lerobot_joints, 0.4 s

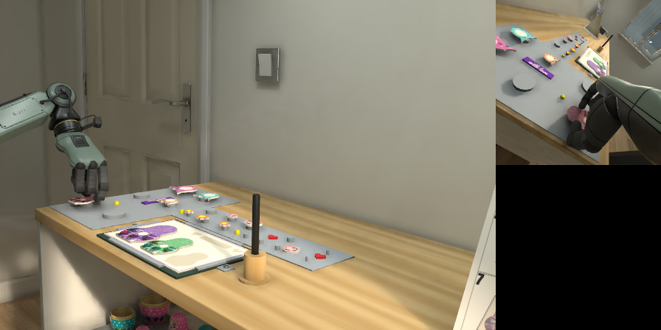R joints 3 11 97 -39 -113 92, 507 -149 815, 0 0 -100, -32 -95 0, 18, tips 22 30 129, 23 81 131, 8 54 76, -14 51 68. Torso joints 658. Camera -414 -1090 1140, 86 48 -18, 49 -87 3
{"j1.pos": 3.3, "j2.pos": 10.5, "j3.pos": 96.6, "j4.pos": -39.2, "j5.pos": -112.9, "j6.pos": 91.8, "grip.pos": 16, "thumb_x.pos": 22.4, "thumb_y.pos": 30.3, "thumb_z.pos": 129.1, "index_x.pos": 22.9, "index_y.pos": 80.7, "index_z.pos": 130.9, "middle_x.pos": 8.0, "middle_y.pos": 54.2, "middle_z.pos": 76.2, "ring_x.pos": -13.6, "ring_y.pos": 51.4, "ring_z.pos": 67.6, "t1.pos": 658.3}

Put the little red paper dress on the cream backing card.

{"j1.pos": 4.8, "j2.pos": 10.4, "j3.pos": 98.6, "j4.pos": -39.7, "j5.pos": -113.4, "j6.pos": 89.4, "grip.pos": 2, "thumb_x.pos": 22.4, "thumb_y.pos": 34.6, "thumb_z.pos": 127.3, "index_x.pos": 24.1, "index_y.pos": 73.9, "index_z.pos": 128.6, "middle_x.pos": 8.0, "middle_y.pos": 54.1, "middle_z.pos": 76.2, "ring_x.pos": -13.6, "ring_y.pos": 52.1, "ring_z.pos": 66.9, "t1.pos": 658.4}
